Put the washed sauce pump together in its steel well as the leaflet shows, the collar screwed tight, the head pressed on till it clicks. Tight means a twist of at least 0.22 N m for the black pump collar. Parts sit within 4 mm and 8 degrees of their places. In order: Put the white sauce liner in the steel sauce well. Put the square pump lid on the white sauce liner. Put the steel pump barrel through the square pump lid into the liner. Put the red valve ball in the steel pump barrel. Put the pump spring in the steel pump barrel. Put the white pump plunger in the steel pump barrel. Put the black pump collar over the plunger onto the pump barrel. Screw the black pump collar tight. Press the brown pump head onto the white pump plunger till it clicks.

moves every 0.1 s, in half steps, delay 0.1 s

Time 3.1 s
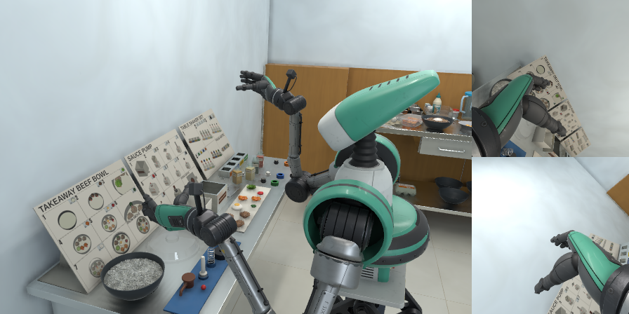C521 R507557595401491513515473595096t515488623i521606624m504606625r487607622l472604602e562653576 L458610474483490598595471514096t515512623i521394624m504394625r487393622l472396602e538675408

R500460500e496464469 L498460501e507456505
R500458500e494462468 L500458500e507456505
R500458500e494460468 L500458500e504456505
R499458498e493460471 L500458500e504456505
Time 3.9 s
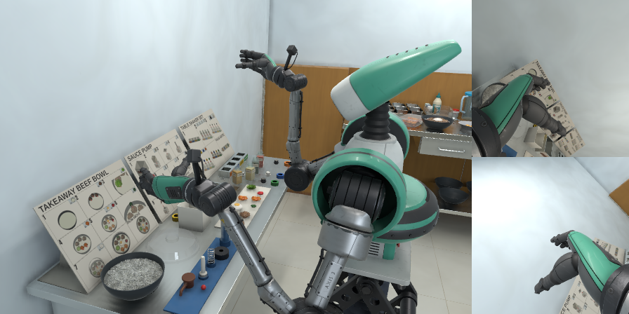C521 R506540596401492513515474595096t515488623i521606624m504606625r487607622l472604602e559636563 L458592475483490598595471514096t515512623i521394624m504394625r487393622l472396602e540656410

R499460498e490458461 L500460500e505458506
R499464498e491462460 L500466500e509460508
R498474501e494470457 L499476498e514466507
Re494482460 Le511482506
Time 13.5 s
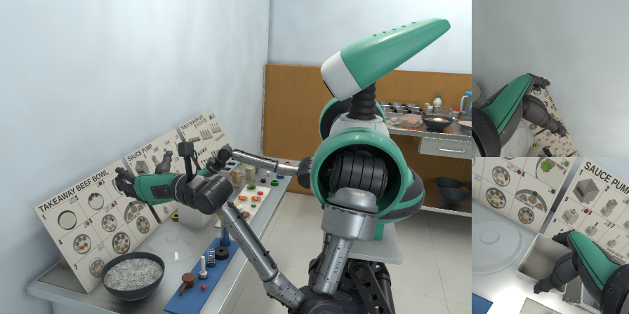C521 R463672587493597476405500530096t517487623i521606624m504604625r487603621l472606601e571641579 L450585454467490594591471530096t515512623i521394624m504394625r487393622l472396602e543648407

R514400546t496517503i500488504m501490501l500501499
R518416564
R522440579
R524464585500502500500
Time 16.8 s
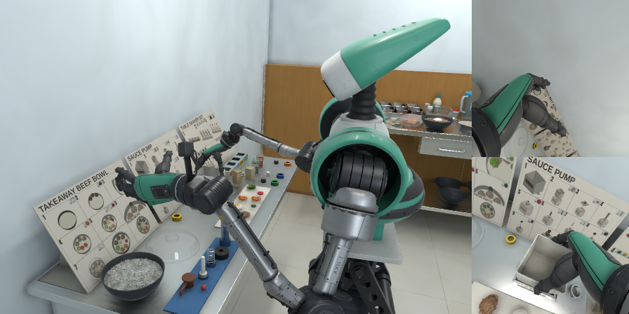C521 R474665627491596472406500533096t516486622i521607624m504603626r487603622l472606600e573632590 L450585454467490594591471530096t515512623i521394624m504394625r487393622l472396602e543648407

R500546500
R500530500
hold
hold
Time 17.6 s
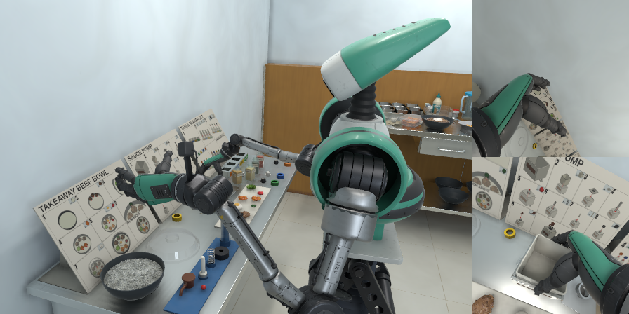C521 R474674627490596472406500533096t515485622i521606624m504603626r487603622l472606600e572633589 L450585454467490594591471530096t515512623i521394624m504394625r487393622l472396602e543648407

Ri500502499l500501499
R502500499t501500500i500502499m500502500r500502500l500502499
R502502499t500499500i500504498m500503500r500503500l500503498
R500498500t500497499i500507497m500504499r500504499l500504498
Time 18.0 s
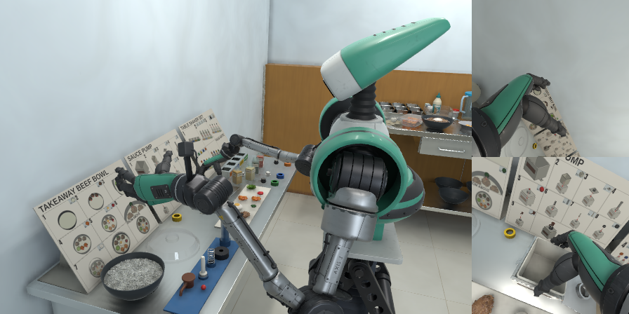C521 R474674627490596472406500533096t515483621i521605624m504605626r487605622l472608599e572633588 L450585454467490594591471530096t515512623i521394624m504394625r487393622l472396602e543648407

R501476504t500493496i500514493m500509495r500508496l500508494
R505454512500502500500t500491494i500515491m500512492r500511493l499510492
R511448522500514500500t497494495i500510493m500509494l499507494
R518456532502528499500t498498498r500505497l500502498
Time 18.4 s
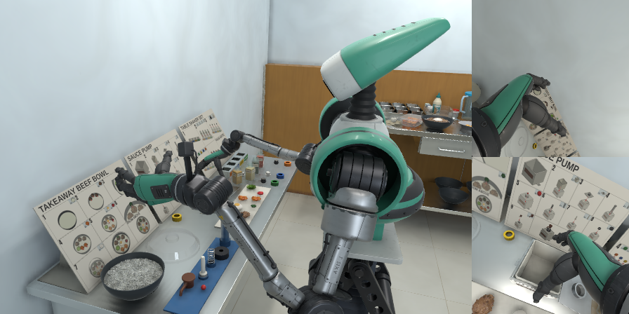C521 R475668628490596473406500535096t515475617i521616619m504615620r487615617l471618592e573632590 L450585454467490594591471530096t515512623i521394624m504394625r487393622l472396602e543648407

R524472543502542499500t500501500i500501498r500502499l500498502
R528482550504552499500t502501500i500499500l501497503
R530488553503558497500
R532492555503560497500
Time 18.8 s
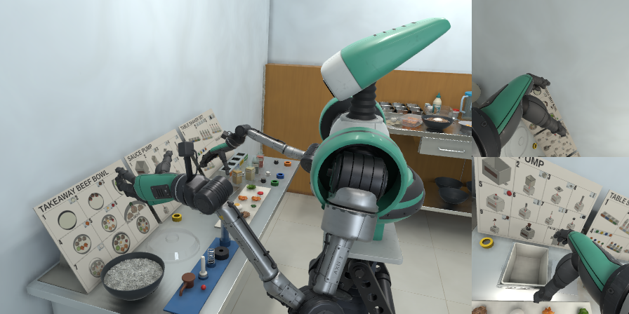C521 R480663638483596479422500563096t515476616i521618617m504618618r487618615l472616593e578632591 L450585454467490594591471529096t515512623i521394624m504394625r487393622l472396602e543648407

R530498553503560497500l500499501
R532502552503558495500
R530502553503558495500
R529506554503560495500
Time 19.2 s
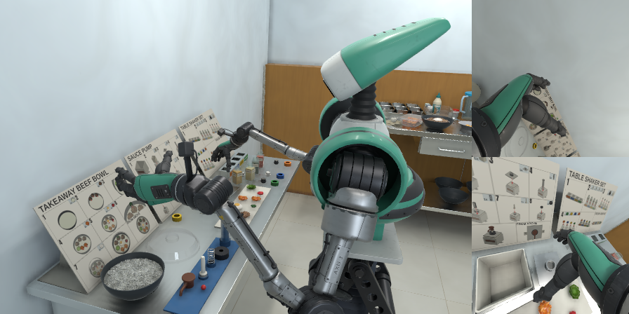C521 R487662651478597490460500592096t515476616i521618617m504618618r487618615l472615594e579634589 L450585454467490594591471530096t515512623i521394624m504394625r487393622l472396602e543648407

R526516551502558496500
R521522545500554494500
R511528530500538494500
R502530514502520496500
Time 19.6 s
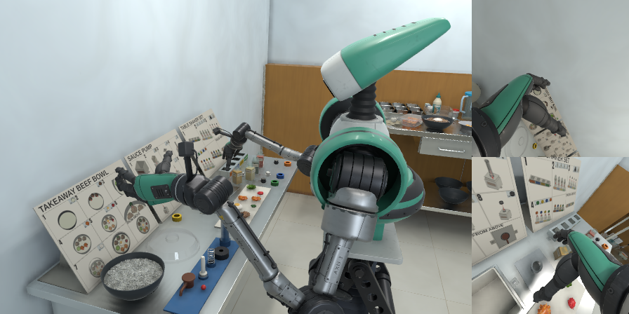C521 R491666661478598499496501600096t515476616i521618617m504618618r487618615l472615594e573633588 L450585454467490594591471530096t515512623i521394624m504394625r487393622l472396602e543648407

R498522504
R500508500500502500500
R500500500
hold
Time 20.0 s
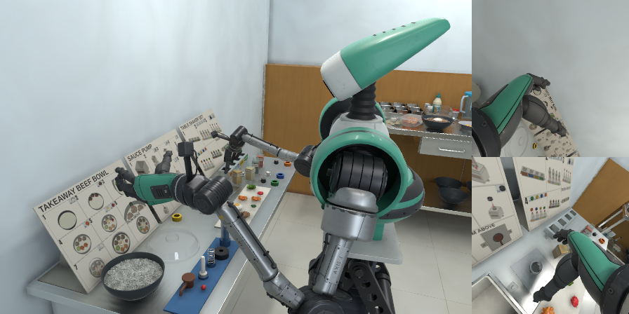C521 R491669661479598500500500600096t515476616i521618617m504618618r487618615l472615594e571633588 L450585454467490594591471530096t515512623i521394624m504394625r487393622l472396602e543648407

hold
Rt500501501i499498502m500493502r500499500
Rt500505503i497494504m500469501r500481503l500492506
Rt501509505i496491505m501436480r501439492l502462512
Rt500510506i496490505m502438459r502428464l506432494
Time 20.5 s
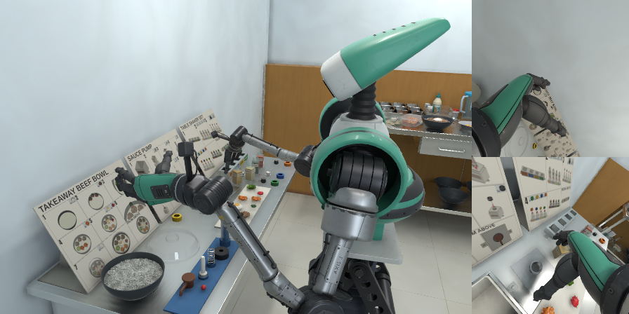C521 R491669661479598500499500600096t515480619i518612621m504580617r487589618l473600603e571633588 L450585454467490594591471530096t515512623i521394624m504394625r487393622l472396602e543648407

Rt500507504m502465462r502452453l506437462
Rm501489477r501484463l503468457
Rm501498491l501493474
Rr501499495l501500491
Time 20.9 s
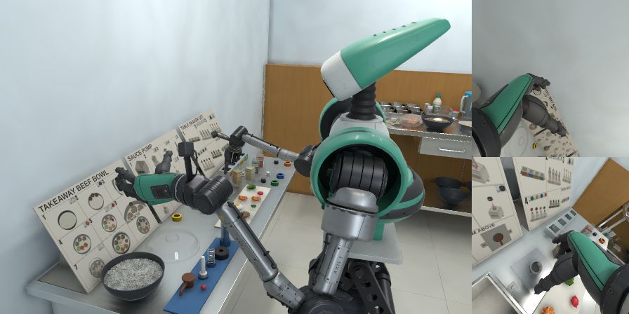C521 R491669661479598500499500600073t515487623i516606624m506544576r489541569l478539564e571633588 L450585454467490594591471530096t515512623i521394624m504394625r487393622l472396602e543648407

R500504500t500503501i500497501r501499497l501500496
R500522500t500508502i500492502
R500546500t500511501i500489501r500500499
R500560500t500512500i500488500
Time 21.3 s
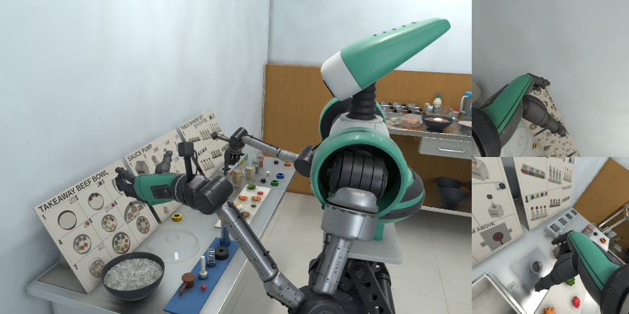C521 R491672661479598500499500600064t515493624i516599625m507544575r490540566l479539560e571634587 L450585454467490594591471530096t515512623i521394624m504394625r487393622l472396602e543648407

R498564501t500510500i500489500
R497562503t499511500i499489500
R496562501t500506500i500494500
R492556499t500504500i500496500
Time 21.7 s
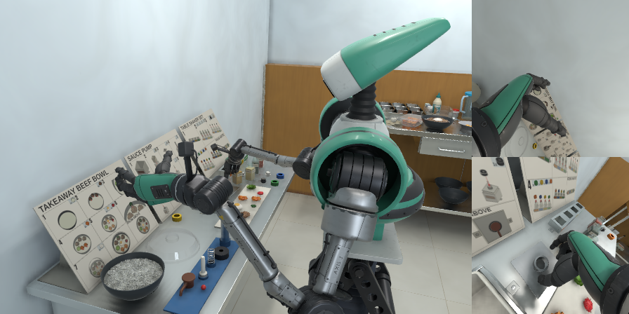C521 R490687662479598499499501600041t515508625i515584625m507544575r490540566l479539560e569635585 L450585454467490594591471530096t515512623i521394624m504394625r487393622l472396602e543648407

R492548499t500504500i500498500
R496528501i500495500m500499499l500500499
Rt500501500i500499500
R502500499t500502500i500497500
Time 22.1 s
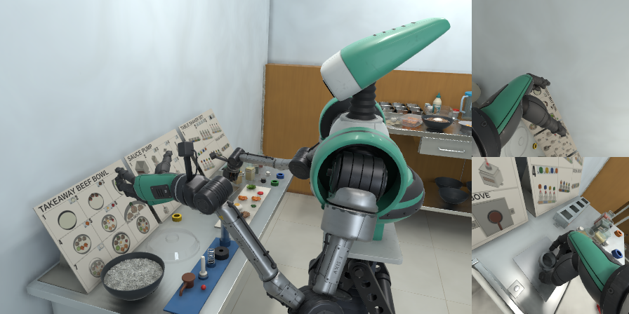C521 R489694662479598499499501600036t515511625i515580625m507544574r490540566l479539560e566634584 L450585454467491594591471530096t515512623i521394624m504394625r487393622l472396602e543648407

Rt500501500i500502500
Ri500497500
Rt500504500i500495500
Rt500505500
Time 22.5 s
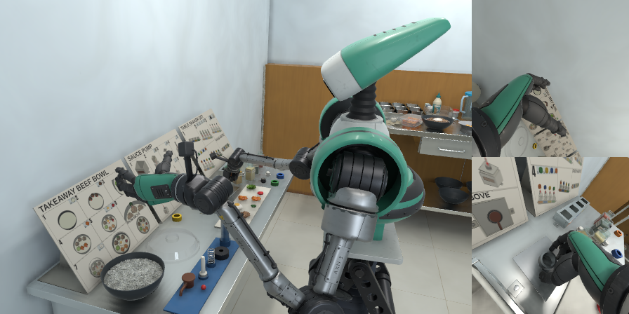C521 R489694662479598500499500600032t515513625i515578625m507543574r490540566l478539559e566634584 L450585454467490594591471530096t515512623i521394624m504394625r487393622l472396602e543648407

Ri500495500
Rt500504500i500495500
Rt500504500i499500500
Rt500504500i500501500
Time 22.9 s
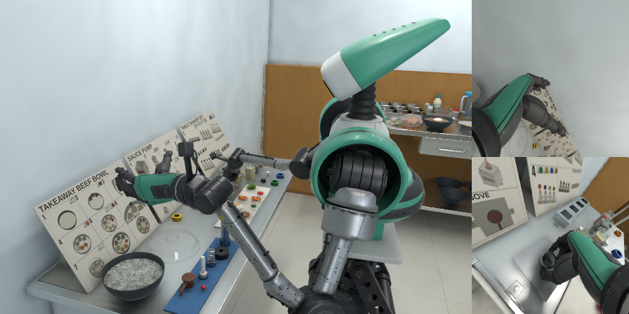C521 R489694662479598500499500600025t515518625i515574626m507543574r490540566l478539559e566634584 L450585454467490594591471530096t515512623i521394624m504394625r487393622l472396602e543648407

Rt500501500i500498500
Rt500510498i501488498m500500499r500500499
Rt501519496i502479495m500500497r500500497l501500498
Rt502526493i504474492m500500497
Rt502525493m500500497r500500497l501501497
Rt502526493i504474492m500500497r500500497
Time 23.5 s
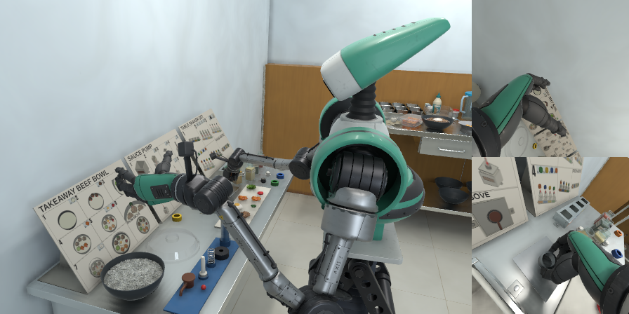C521 R490694662479598500500500600022t515521624i516572625m507543570r490540563l479539557e566634584 L450585454467490594591471530096t515512623i521394624m504394625r487393622l472396602e543648407

Rm500500497r500500497l501500498
Rm500500497r500500497l500500498
hold
Rm500500497r500501497l500500498
R500480500
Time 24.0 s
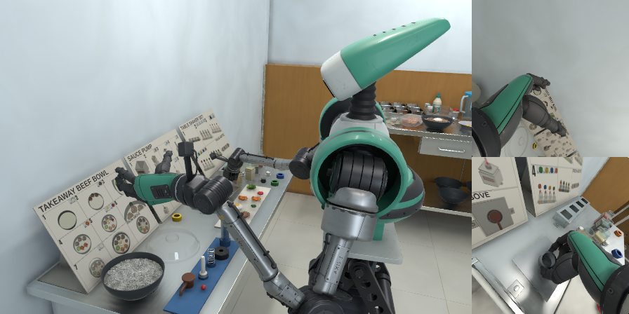C521 R489694662479598499500500600022t515521624i516572625m507543567r490540559l479540554e566634584 L450585454467490594591471530096t515512623i521394624m504394625r487393622l472396602e543648407

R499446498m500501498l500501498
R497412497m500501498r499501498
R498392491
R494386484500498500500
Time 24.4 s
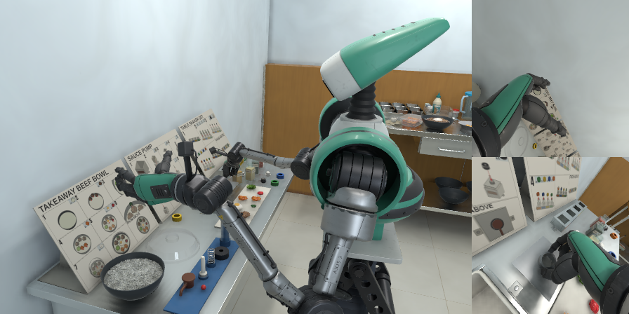C521 R489682661479598500500500600022t514521624i516571625m507544563r490541557l478541552e569634585 L450585455467491594591471530096t515512623i521394624m504394625r487393622l472396602e543648407

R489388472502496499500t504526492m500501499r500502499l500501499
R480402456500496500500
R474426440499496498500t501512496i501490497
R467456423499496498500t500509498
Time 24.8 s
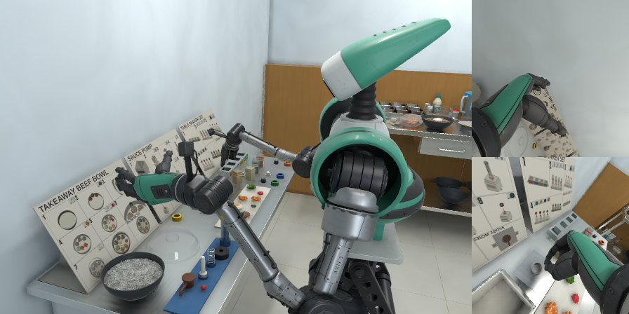C521 R486661654478598500497499600000t517541619i518551620m507545562r490543556l478542551e568634586 L450585454467490594591471530096t515512623i521394624m504394625r487393622l472396602e543648407

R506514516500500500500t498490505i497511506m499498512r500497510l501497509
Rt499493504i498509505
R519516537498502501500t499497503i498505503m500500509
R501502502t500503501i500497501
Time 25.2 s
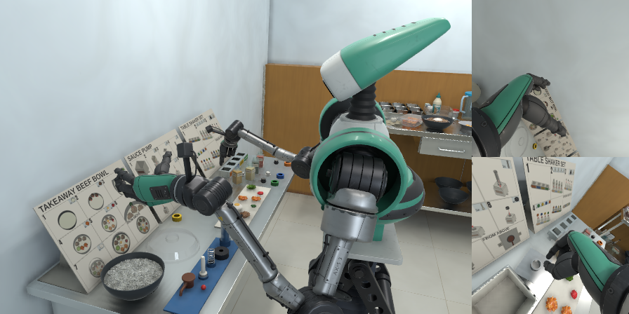C521 R486661654479598500497499600002t515534624i516559625m506543573r490540565l479539559e569634586 L450585454467490594591471530096t515512623i521394624m504394625r487393622l472396602e543648406

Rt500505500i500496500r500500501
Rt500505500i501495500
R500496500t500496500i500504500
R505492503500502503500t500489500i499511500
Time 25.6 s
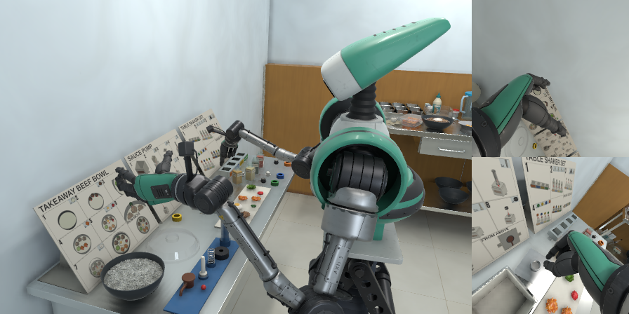C521 R487661654478598500497499600000t515539624i516555626m506544574r490540566l479539560e569634586 L450585454467490594591471530096t515512623i521394624m504394625r487393622l472396602e543648407

R512498505501502510500t500483500i499517500
R521528506500504524500t500482500i499518500
R527556506499508538500t500482500i500518500
R531576508500510548500t500485500i500514500
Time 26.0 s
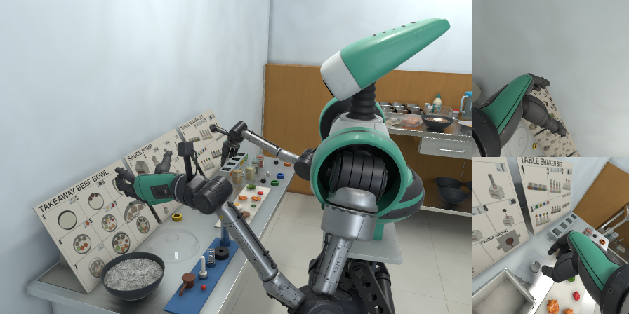C521 R489664656467594501500499600024t515520624i515574626m507544574r490540566l479539560e576639582 L450585454467490594591471529096t515512623i521394624m504394625r487393622l472396602e543648407

R529586509501510552500t500491500
R521588508501512552500
R511582506501512547500
R495562504504508531500
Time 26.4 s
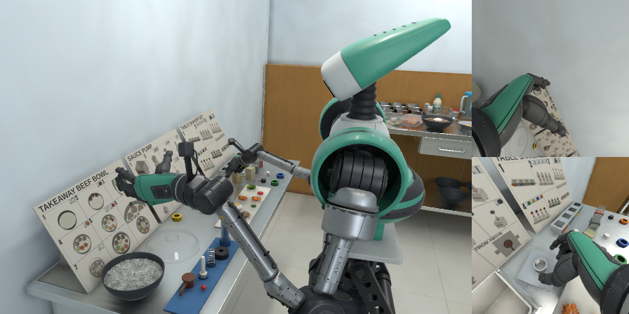C521 R493678658440580504507500600041t515509624i515585626m506544574r490540566l479539560e584646574 L450585454467490594591471530096t515512623i521394624m504394625r487393622l472396602e543648406

R487540501503504516500
R487518501
hold
R500500500500500500500
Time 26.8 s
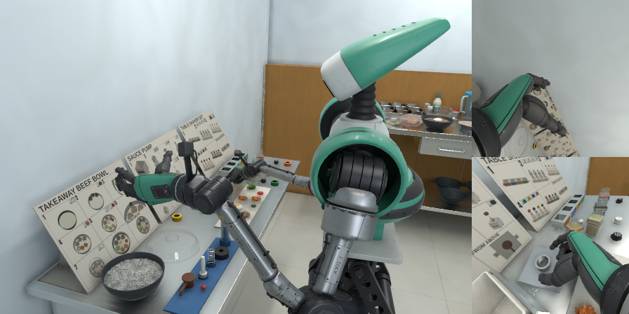C521 R491688659428570507510500599041t515508624i515585626m506544574r490540566l479539560e583648570 L450585454467491594591471530096t515512623i521394624m504394625r487393622l472396602e543648407

hold
hold
R490514504t500503500i500498500
R478528506i500497500
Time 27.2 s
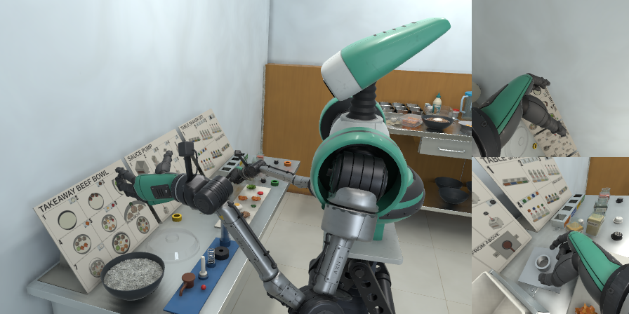C521 R491688658428569507510500599041t515508624i515585626m506544574r490540566l479539560e583648570 L450585454467490594591471530096t515512623i521394624m504394625r487393622l472396602e543648407

R473532508t500501500i500501500
R476528505t500507500i500495500m500500499r500500499l500500499
R486518502t500501500i500499500m499500500r500501500l500501500
Rt500506500i500494500l500500499
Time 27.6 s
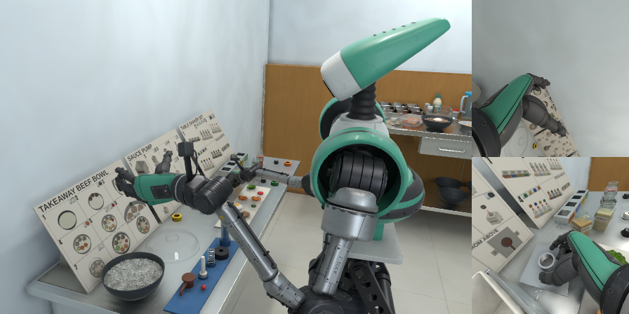C521 R486694660428569507510500599037t515512624i515583626m506544574r490540566l479539560e576646572 L450585454467491594591471530096t515512623i521394624m504394625r487393622l472396602e543648407

Rt500498500i500501500m500500501r500500501l500500501
hold
Rt500501500i500497500
Rt500505500
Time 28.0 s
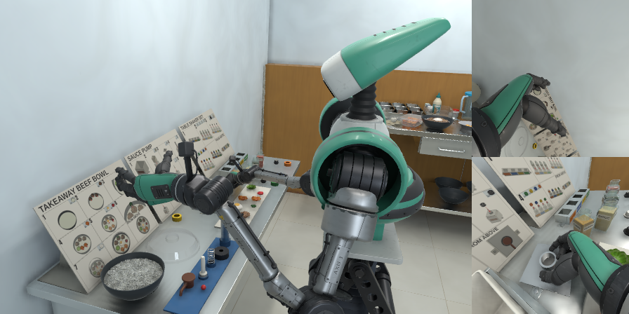C521 R486694660428569507510500599035t515513624i515581626m506544574r490540566l478539560e575646571 L450585454467490594591471530096t515512623i521394624m504394625r487393622l472396602e543648407

Ri500495500l500500499
Rt500504500i500494500
Rt500504500i500493500
Rt500504500i500493500
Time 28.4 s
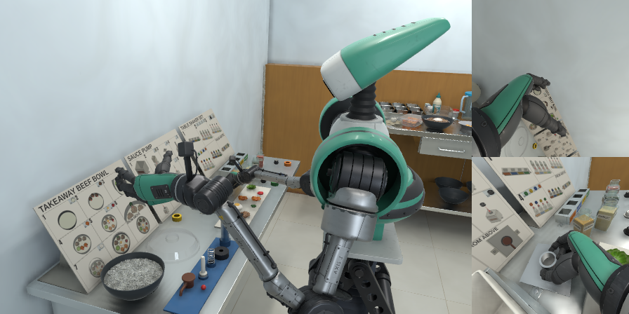C521 R486695660428569507510500599027t515518624i515575626m506544575r490540567l478539559e575646571 L450585454467490594591471530096t515512623i521394624m504394625r487393622l472396602e543648407

Rt500500499i500497499
Rt501509498i501488497m500500498r500500498l501500499
Rt501520496i502479494m500500497r500500497l501501497
Rt502527493i503474492m500500497r500500497
Rm500500497r500500497l501500497
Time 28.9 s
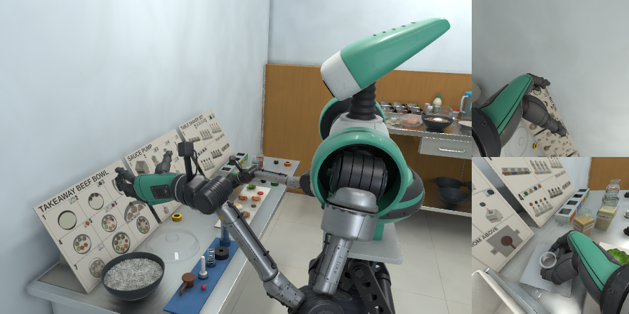C521 R486695660428569507510500599022t515520624i515571625m506544572r490540564l479540557e575646571 L450585454467490594591471530096t515512623i521394624m504394625r487393622l472396602e543648407

R500494500t502526493m500500497r500500497l500500498
R500476500i504474492m500500497r500500497l500500498
R500454500m500500497r500500497l500501498e518500505
R500438500e519500507
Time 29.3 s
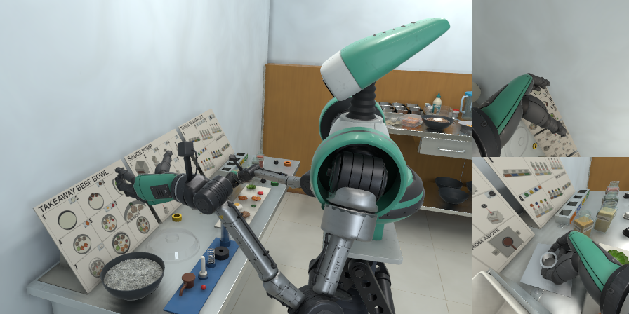C521 R486691660429570507510500599022t514521624i516571625m506544568r490540560l479540554e577646572 L450585454467491594591471530096t515512623i521394624m504394625r487393622l472396602e543648407

R502430499t504526493m500500497r500501497l500501498
R503418500
R500406500m500500497l500501498
R497398497r500501498
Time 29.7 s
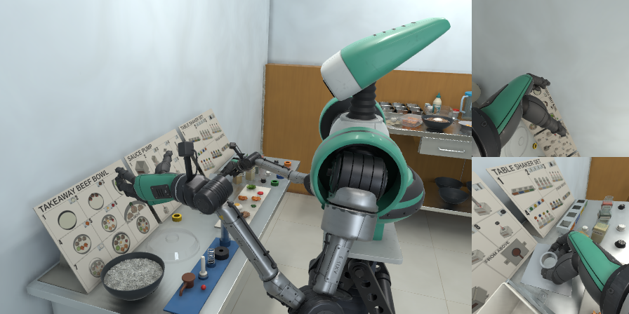C521 R486674660429570508511500599022t514520624i516571625m506544565r490541557l478541552e580646573 L450585454467490594591471530096t515512623i521394624m504394625r487393622l472396602e543648407

R498392494500500500500
R498386491500504500500m500501499r499501499
R497386487500508500500e485490513
R493388480500510500500e479488513
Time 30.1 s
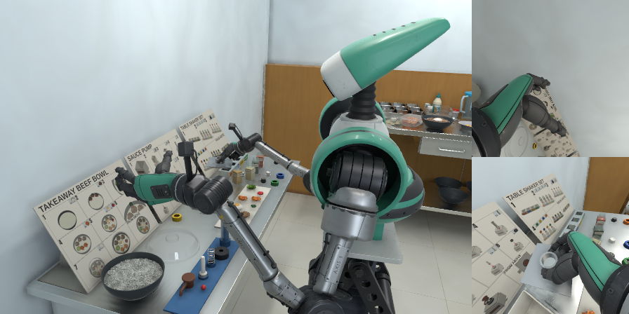C521 R485652658429570510513500599022t514520624i516571625m506545563r490542556l478542551e578645575 L450585454467490594591471530096t515512623i521394624m504394625r487393622l472396602e543648407

R490390474500510500500
R488392465500510500500
R486400454500510500500
R480414435500510500500
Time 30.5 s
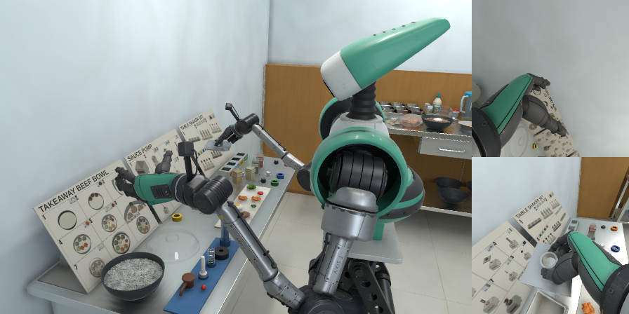C521 R484633652430570514520500598022t514520624i516571625m506545563r490542556l478542551e573643576 L450585454467491594591471530096t515512623i521394624m504394625r487393622l472396602e543648407

R475434423500508500500e464494489
R474468422500508500500t505526493r500501500e476502481
R476506430500508500500
R481548442500508500500
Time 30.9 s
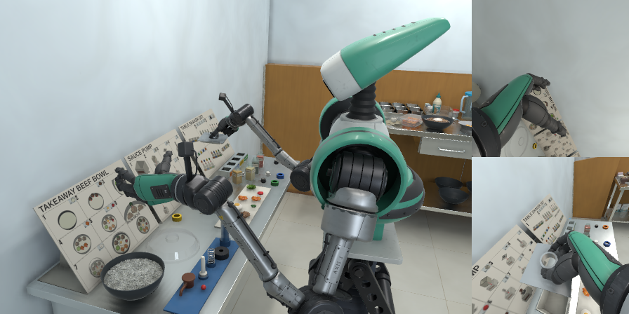C521 R479624636431569520527500596023t515520624i516570625m506545563r490542556l478542551e566643572 L450585454467490594591471530096t515512623i521394624m504394625r487393622l472396602e543648407

R485580452500508500500
R489600467500508500500
R493606477500510500500e528524465
R497606484500508500500e529518472
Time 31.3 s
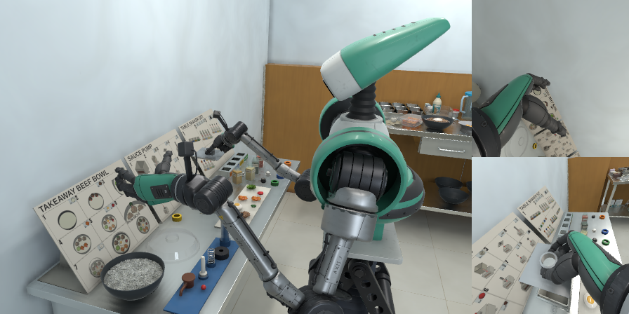C521 R476640629432569524533500595023t516520624i516570625m506545563r490543556l478542551e569647565 L450585454467491594591471530096t515512623i521394624m504394625r487393622l472396602e543648407

R498606489500506500500e527514479
R500598494e527508492
R502584496500502500500e521506497
R502548499
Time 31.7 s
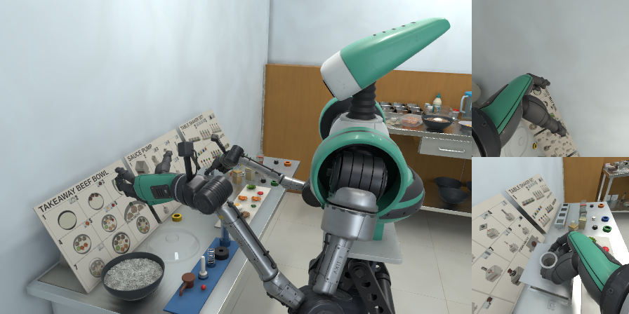C521 R476664627433569526537500593023t516520624i516570625m506545563r490543556l478542551e576650560 L450585454467491594591471530096t515512623i521394624m504394625r487393622l472396602e543648407

hold
hold
R502496499
hold
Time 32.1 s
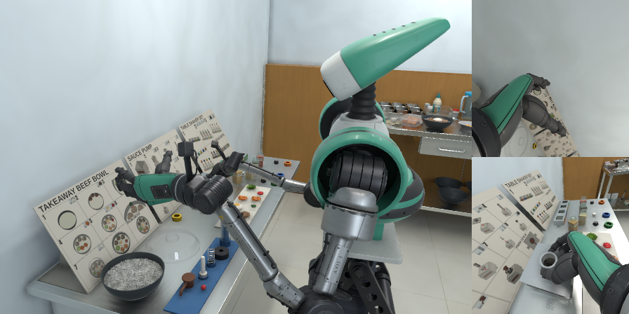C521 R476666627433569526537500593023t516520624i516570625m506545563r490543556l478542551e576651560 L450585454467490594591471530096t515512623i521394624m504394625r487393622l472396602e543648407

hold
hold
R500496500
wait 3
R503498500499500498500
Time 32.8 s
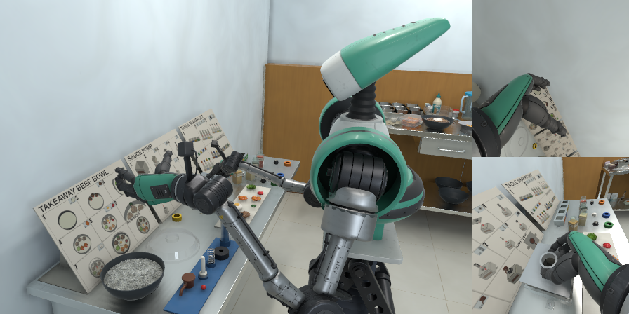C521 R475666627433570526537500593023t516520624i516570625m506545563r490543556l478542551e576651560 L450585454467490594591471530096t515512623i521394624m504394625r487393622l472396602e543648407

R503502500498498491500
R501504502498496491500
R500508500
R500510500
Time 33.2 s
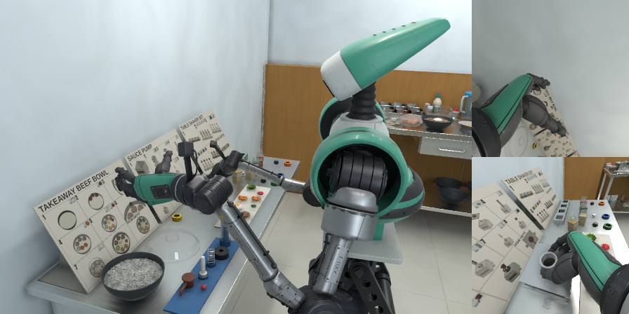C521 R476667628436573524535500594023t516520624i516570625m506545563r490543556l478542551e575650561 L450585454467491594591471530096t515512623i521394624m504394625r487393622l472396602e543648407

R502510499
R502510499
R502510499
R502508499
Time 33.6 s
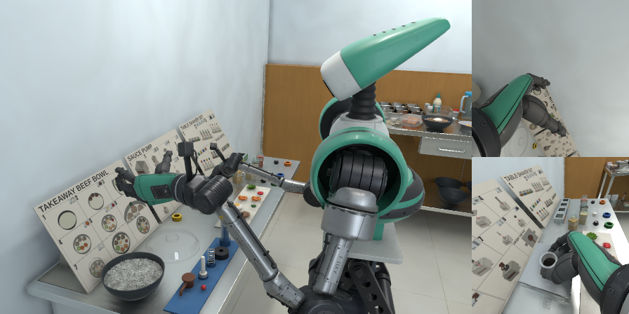C521 R476670628436573524535500594023t516520624i516570625m506545563r490543556l478542551e576650560 L450585454467490594591471530096t515512623i521394624m504394625r487393622l472396602e543648407

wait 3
Rt502515497i501486497
Rt500501500i500499500
R502496499t500499500i500501500
Rt500499500i500501500
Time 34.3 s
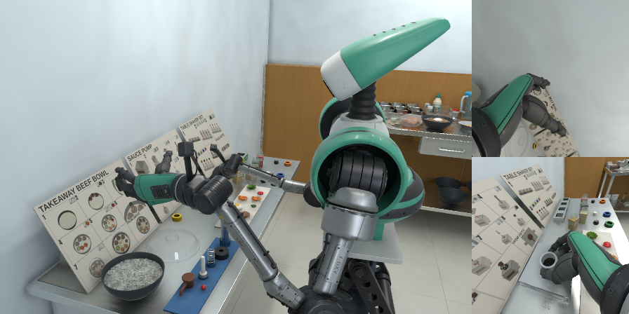C521 R476670627436573524535500594025t516519624i516573626m506545563r490543556l478542551e576651560 L450585454467490594591471530096t515512623i521394624m504394625r487393622l472396602e543648407

R503496500t500498500i500501500
R504494499t500498500i500502500
R512482495t500493500i500508500m500499504r500498502l500499502
R519472486t500489500i500512500m500498507r500499504l501497503
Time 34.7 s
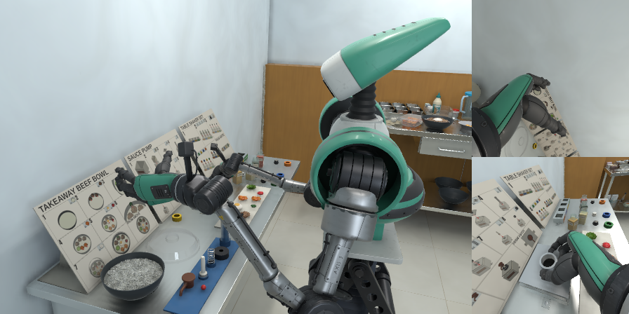C521 R477668627436573524535499594030t516515624i515576626m506545564r490542557l478541551e577651560 L450585454467490594591471530096t515512623i521394624m504394625r487393622l472396602e543648407

R529466464t500492500m500498507r500499503l501498505
R537468442500498500500m500500506r500499506l500499503e542512484
R538476422500496500500m500501504l500500502e557508498
R536486407500494500500m500501503r500500504l500500502e560506493
